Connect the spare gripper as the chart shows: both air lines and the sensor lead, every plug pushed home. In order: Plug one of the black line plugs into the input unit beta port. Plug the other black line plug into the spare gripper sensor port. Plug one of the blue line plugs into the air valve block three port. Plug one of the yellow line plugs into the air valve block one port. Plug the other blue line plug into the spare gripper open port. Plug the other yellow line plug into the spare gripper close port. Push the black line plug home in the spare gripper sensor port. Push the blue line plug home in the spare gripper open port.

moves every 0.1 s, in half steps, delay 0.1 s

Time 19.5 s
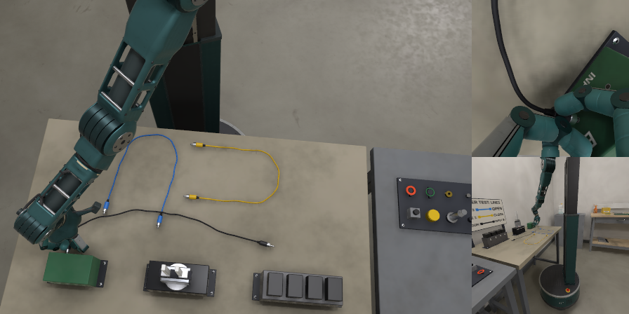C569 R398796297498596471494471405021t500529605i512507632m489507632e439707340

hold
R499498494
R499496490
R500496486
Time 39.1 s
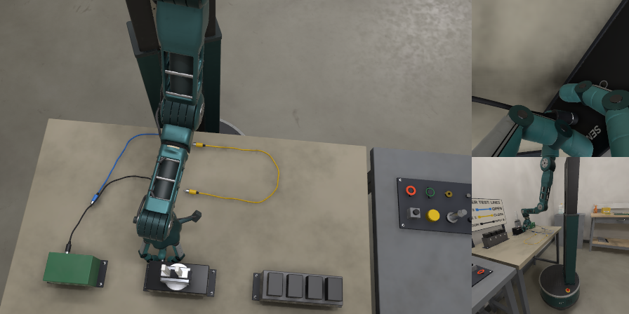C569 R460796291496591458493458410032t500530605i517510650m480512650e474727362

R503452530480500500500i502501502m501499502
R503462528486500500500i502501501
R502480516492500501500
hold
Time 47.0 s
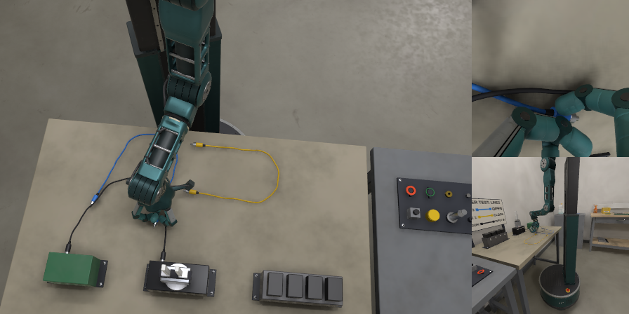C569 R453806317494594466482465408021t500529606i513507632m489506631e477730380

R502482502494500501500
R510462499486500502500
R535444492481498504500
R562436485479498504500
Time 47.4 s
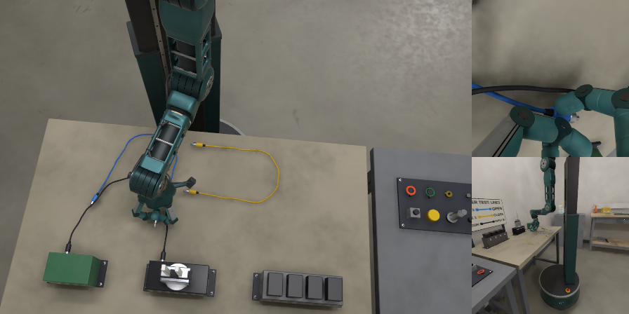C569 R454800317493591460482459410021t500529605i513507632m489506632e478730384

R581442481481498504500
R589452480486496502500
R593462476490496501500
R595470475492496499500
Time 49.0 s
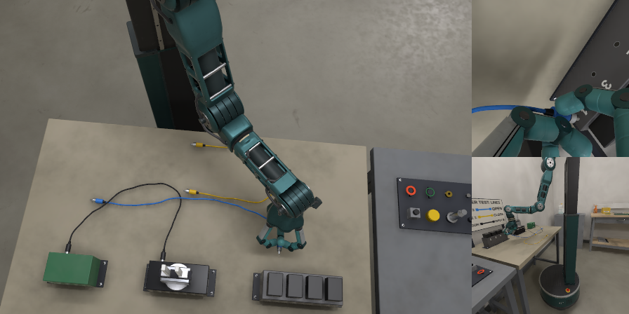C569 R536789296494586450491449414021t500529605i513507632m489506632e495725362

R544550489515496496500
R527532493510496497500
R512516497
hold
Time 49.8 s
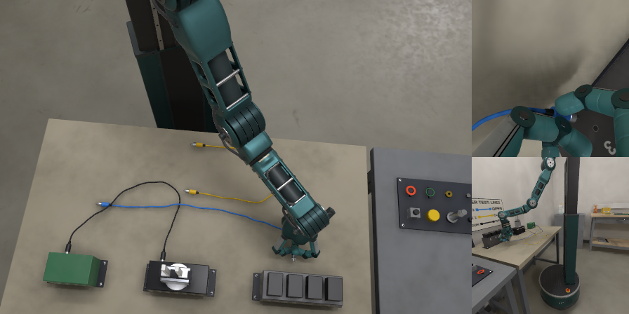C569 R545799294497591458493458410021t500529605i513507632m489506632e506718350

R489486477514500498500
R489486471514500498500
R489488471510500499500
R495492477506502501500
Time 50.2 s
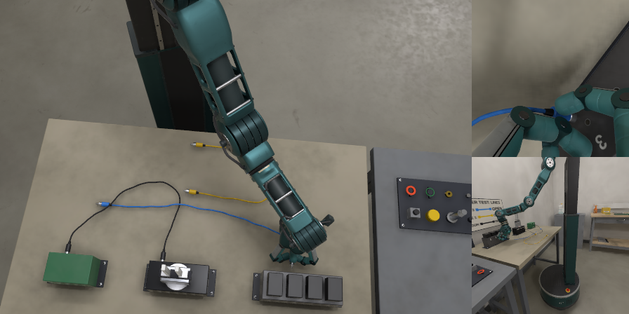C569 R543797289498594466492466406021t500529605i513507632m489506632e507714344

R498498486
R499500490
R499500490
R499498490
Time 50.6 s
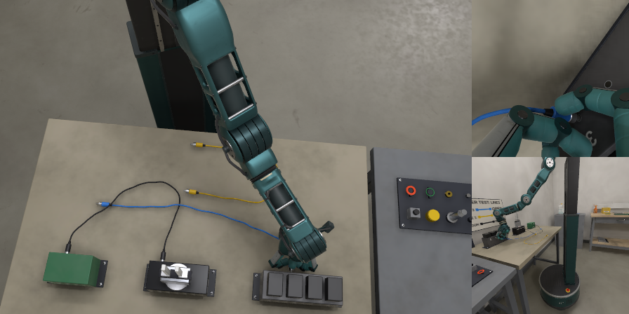C569 R543796286497595468492468406021t500529605i512507632m489506632e508710338

R499498488
hold
hold
hold
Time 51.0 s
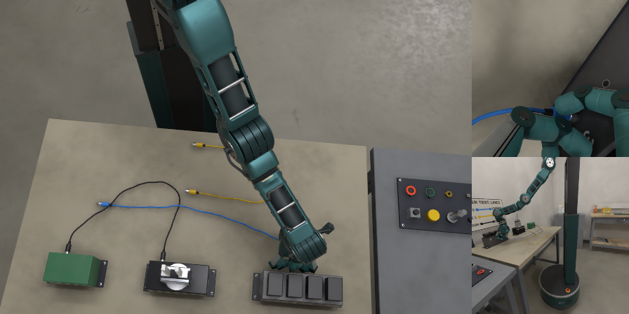C569 R543796285497595468492468406021t500529605i512507632m489506632e509709337

hold
R499498488
R502498484
R502496480
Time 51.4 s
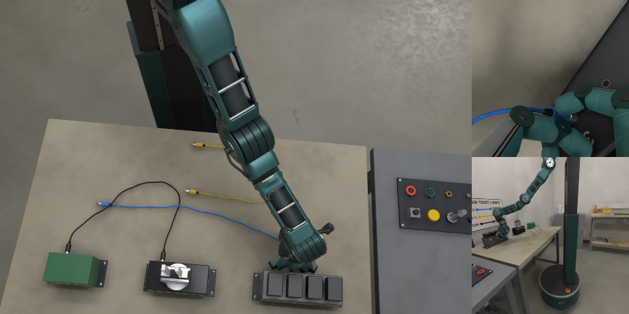C569 R543796285497595468492468406021t500529605i512507632m489506632e509709336

R501496478
R499496476496500500500
R501498476492500499500
R501496474490500499500t500500496
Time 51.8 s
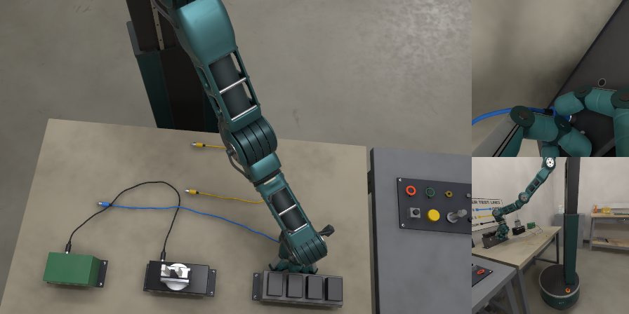C569 R543797284497594467493467406020t500528605i512507632m489506631e510707335

R499496472488500499500t500498496
R500496468t500499495
R501502494502500500500t500501500
R500502496t500501503
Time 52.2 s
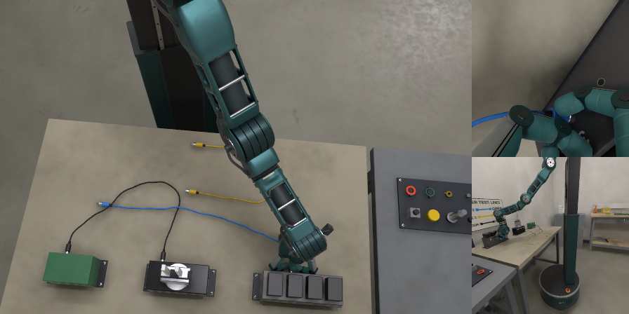C569 R543797283497592462493462408019t500527600i512507631m489506631e509709337

Rt500501504
hold
hold
hold
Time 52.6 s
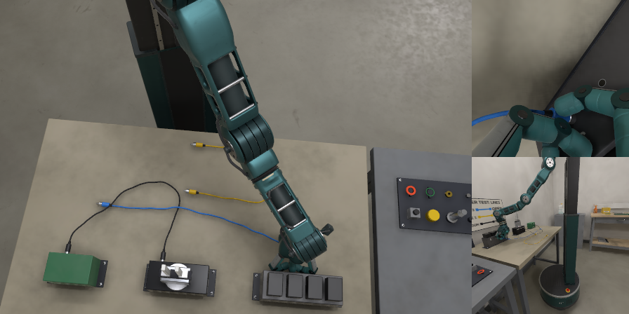C569 R543797284497593463493463407020t500529604i512507631m489506631e509710338

R500502500
R499500506
R499500506
hold
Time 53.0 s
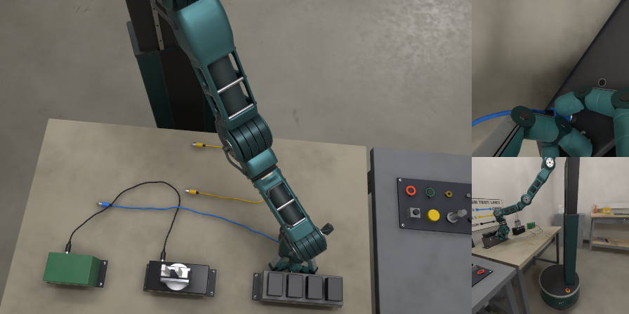C569 R543797284497593463493463407021t500529604i512507632m489506631e509711339

hold
hold
hold
Rt500501502i510506502m489506503
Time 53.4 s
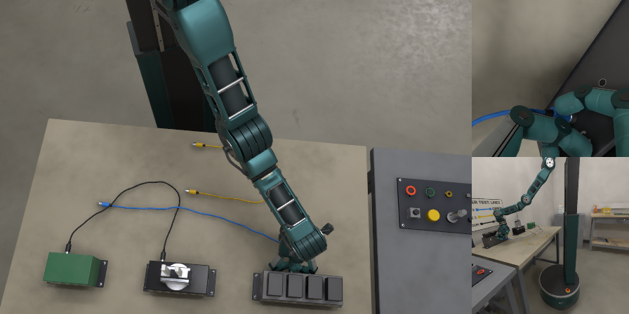C569 R543797284497593463493463407021t500529604i512507632m489507632e509711339

Ri515509509m485509509
Ri512507508m488507508
R500500500i499499505m500500505
Rt500500499i492495503m508495503
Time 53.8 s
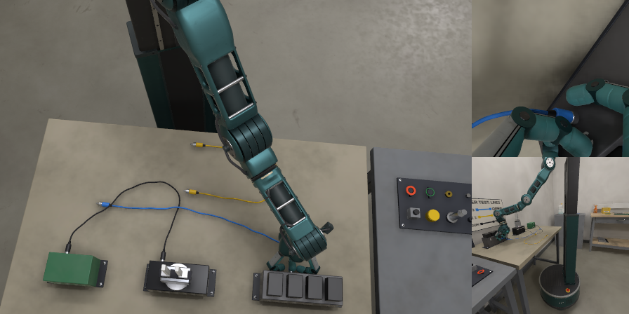C569 R543797285497593463493463407040t500530606i524514639m477513639e509711339

Rt500499498i492495503m508495503
Ri491495502m508495502
Ri494497503m505497503
Rt500500501i497498504m503498504
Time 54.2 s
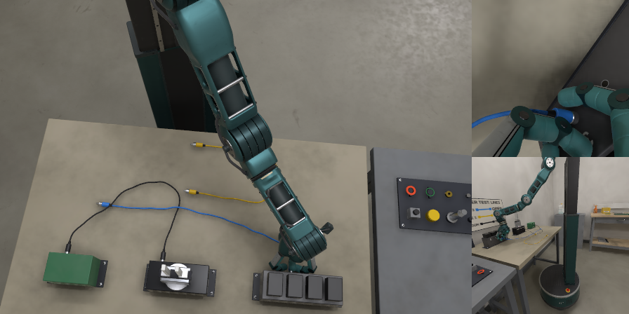C569 R543797284497593463493463407025t500529604i514508643m486508642e509711339

Ri500500504m500500504
Rt500501502i503502505m498501505
Ri504502505m496502505
R500498502i505503505m496503505
R501484510490500501500m496502504
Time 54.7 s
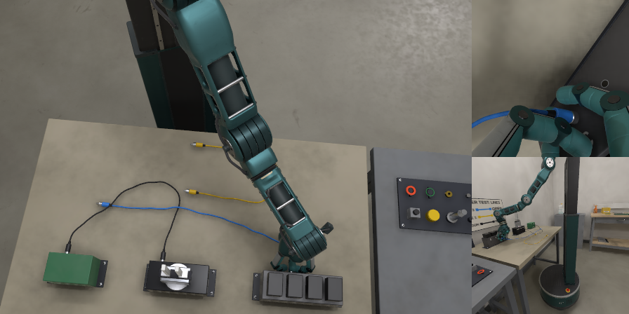C569 R543797284497593463493463407026t500530606i515509649m485509649e509711339

R502468520480500502500t500500499i502501502
R501460526478500501500t500499498
R501462528480500502500
R502474520486500500500
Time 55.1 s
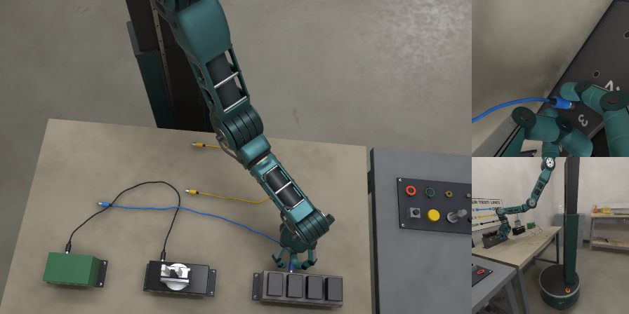C569 R543791288496588453493453412032t500530606i519511652m481511653e504719350

R501490508
R500498500498500500500t500500501
Rt500501502
Rt500499504i500500498m500500498
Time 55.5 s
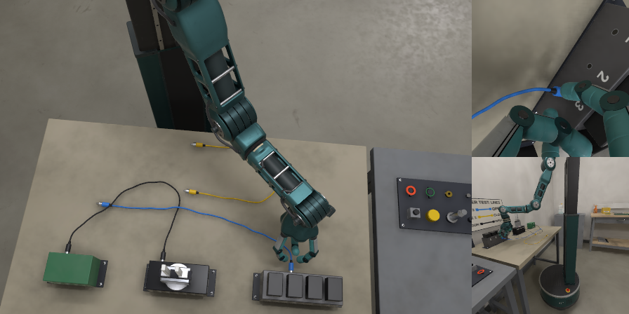C569 R543787290496585448493447415032t500529605i519511653m481511653e502722355

R489496507500508500500t500475522i503502484m497502484
R472492519500520500500t500447531
R450490533500536500500t500453525
R431486544500550500500t500468511
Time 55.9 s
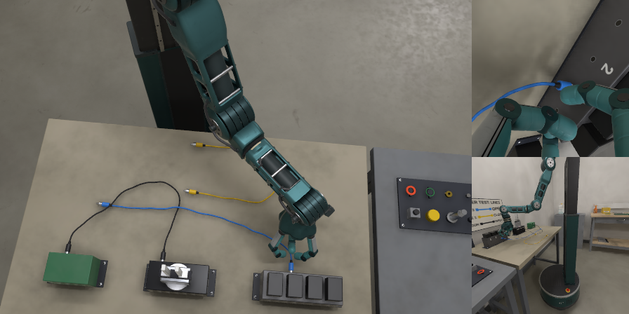C569 R540786292492585448487447416017t500508626i519511641m481511641e500723357

R422484551500558500500t500487502
R417484553500562500500
R416482551500562500500t500498500
R418482551502560500500
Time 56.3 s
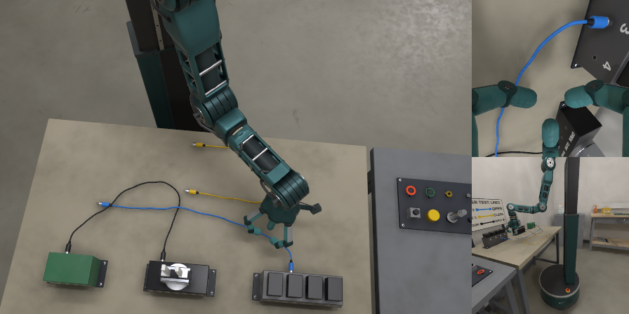C569 R523783303472585456454448428034t500475637i522513637m478513637e490727368

R420482549502560500500
R420482549500560502500
R418482549500560502500
R418482549500560500500
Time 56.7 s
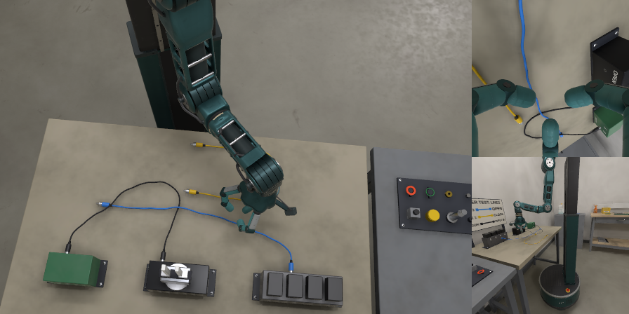C569 R505779315456586473426448456034t500475637i522513637m478513637e482729378

R418482549500560500500
R420482549500558502500
R433486541500548502500
R455492527502532502500
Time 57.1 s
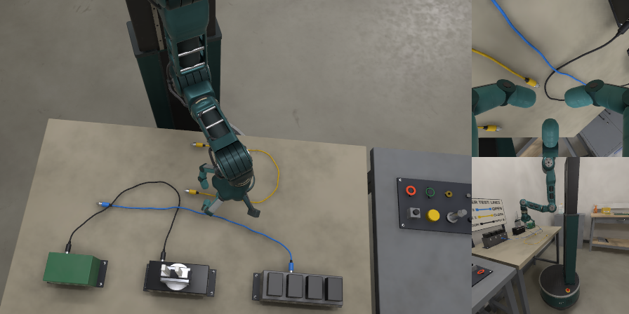C569 R486775327449586495414449493034t500475637i522513637m478513637e476730388

R476496513502518502500
R492498503
R498500500
hold
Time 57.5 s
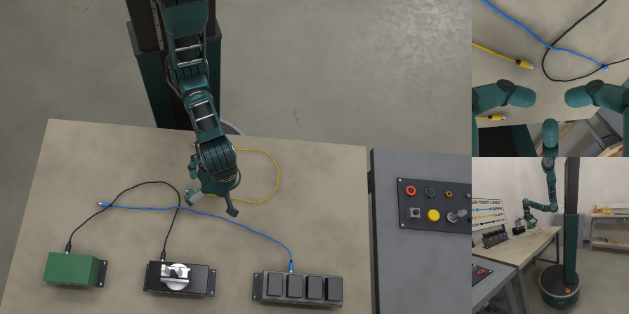C569 R480774331449586505415448507034t500475637i522513637m478513637e476729391

hold
R500506500
R500518500e500518502
R500534500e500536502
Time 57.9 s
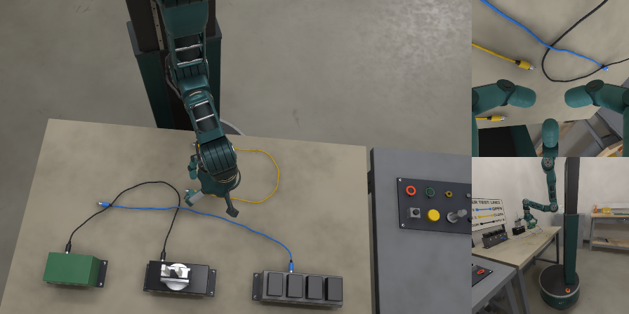C569 R480775331448585504415448507034t500475637i522513637m478513637e476729391

R500546500e500544502
R500550498e500542502
R500546500e500540502
R500538500e500540502
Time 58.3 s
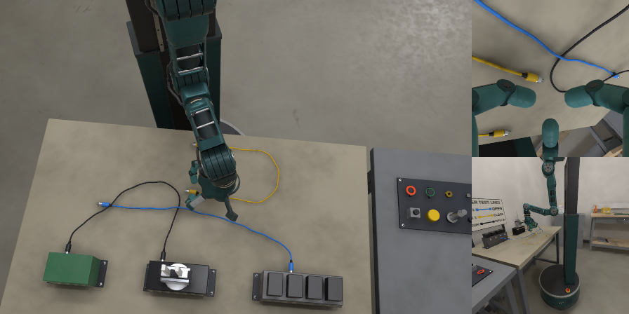C569 R480785331448585505415448507034t500475637i522513637m478513637e476738391

R500538500e500540502
R500536500e500540500
R500528500e500540498
Re500524498
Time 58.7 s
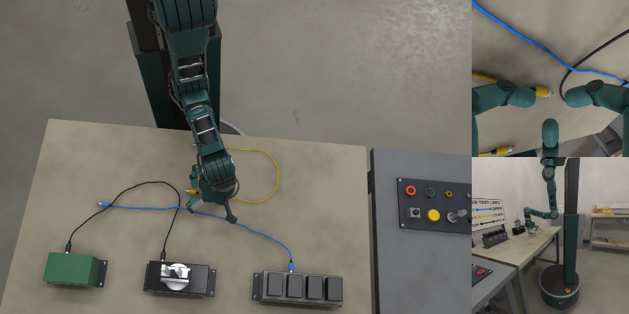C569 R480793331448585504415448507034t500475637i522513637m478513637e476747392

hold
hold
hold
hold
Rt500507505
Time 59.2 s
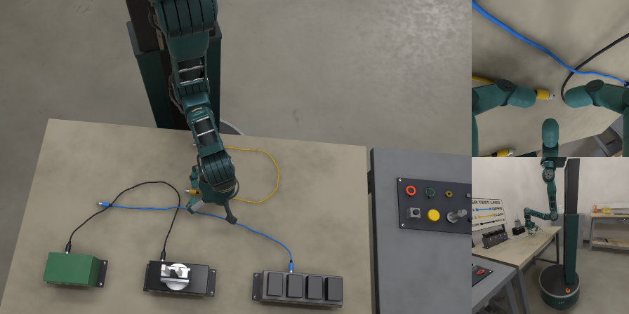C569 R480794331448585504415448507034t500475637i522513637m478513637e476750391

Rt500508510
Rt500515502
Rt500524489
Rt500525486
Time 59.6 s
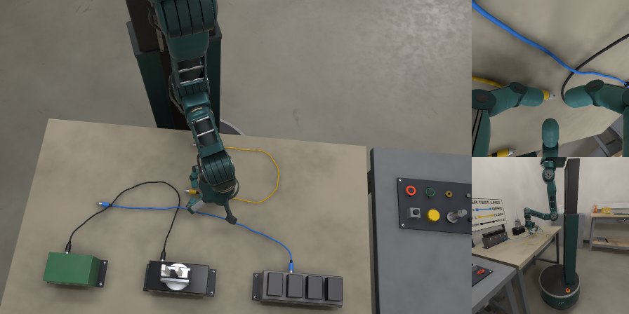C569 R480794331448585504415448507026t500486643i522513637m478513637e476750391

Rt500523484
Rt500520482
Rt500519481
Rt500516482
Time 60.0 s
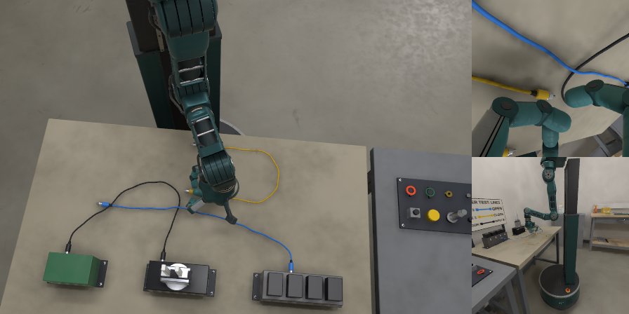C569 R480794331448585504415448507028t500516621i522513637m478513637e476750391

Rt500511488
hold
Rt500502498
R500502500
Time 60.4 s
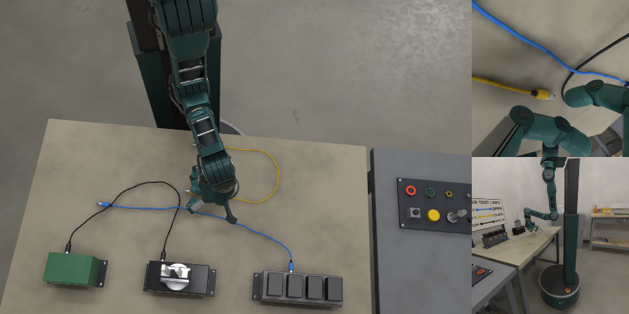C569 R480794331448585504415448507037t500529606i522513637m478513637e476750391

R499510508500504500500
R496520516498508500500
R494534517498508500500
R492542517500508498500
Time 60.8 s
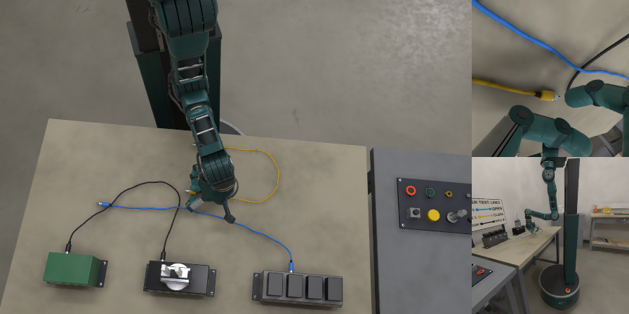C569 R479797333449586506415448510037t500530606i522513637m478513637e475749393

R495536511
R500526504
hold
R500504500
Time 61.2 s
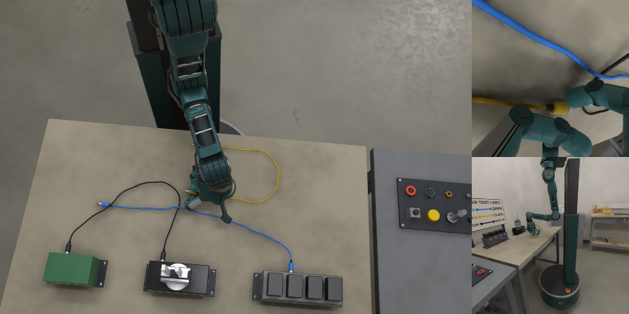C569 R479804335449586508415449513037t500529607i522513637m478513637e474749396

hold
hold
Ri492495503m508495503
hold
Ri486492491m514492491
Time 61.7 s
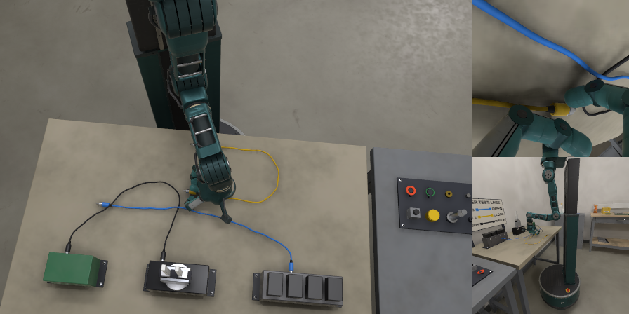C569 R479804335449586507415449513035t500530606i521512637m479512637e474749396

Ri485492489m515492489
Rm512493490
hold
hold
